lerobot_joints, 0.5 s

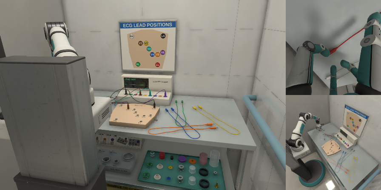R joints -41 57 72 0 50 -151, 558 428 46, 0 0 -100, -98 -20 0, 40, tips 0 -28 133, 111 -36 131, 16 23 133, -16 23 132, -110 -35 132. Torso joints 753. Base. Camera -583 -430 570, 91 22 -35, 23 -97 -3
{"j1.pos": -40.6, "j2.pos": 57.4, "j3.pos": 72.2, "j4.pos": 0.1, "j5.pos": 50.4, "j6.pos": -151.0, "grip.pos": 25, "thumb_x.pos": 0.0, "thumb_y.pos": -27.9, "thumb_z.pos": 132.8, "index_x.pos": 111.5, "index_y.pos": -36.0, "index_z.pos": 130.5, "middle_x.pos": 16.4, "middle_y.pos": 22.8, "middle_z.pos": 132.6, "ring_x.pos": -16.2, "ring_y.pos": 22.7, "ring_z.pos": 132.2, "little_x.pos": -109.5, "little_y.pos": -35.2, "little_z.pos": 132.4, "t1.pos": 753.1, "forward.pos": 0.0, "left.pos": 0.0, "turn_left.pos": 0.0}

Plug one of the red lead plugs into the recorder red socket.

{"j1.pos": -40.6, "j2.pos": 59.9, "j3.pos": 71.1, "j4.pos": 0.2, "j5.pos": 49.0, "j6.pos": -152.5, "grip.pos": 21, "thumb_x.pos": 0.0, "thumb_y.pos": -22.9, "thumb_z.pos": 132.8, "index_x.pos": 113.4, "index_y.pos": -36.7, "index_z.pos": 128.6, "middle_x.pos": 13.5, "middle_y.pos": 18.8, "middle_z.pos": 132.6, "ring_x.pos": -14.2, "ring_y.pos": 18.7, "ring_z.pos": 132.2, "little_x.pos": -113.0, "little_y.pos": -36.4, "little_z.pos": 128.8, "t1.pos": 753.1, "forward.pos": -0.1, "left.pos": 0.0, "turn_left.pos": 0.0}
